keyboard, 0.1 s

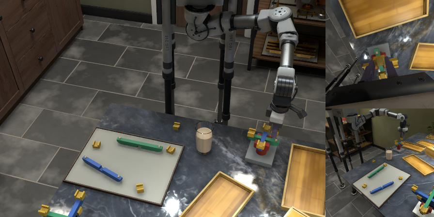R 386 1189 1147, -1 100 0, -38 0 -93, 29. Base. Camera 1358, -3 68 74, 100 4 0

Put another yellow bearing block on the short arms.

> d4 f8 w1 x10
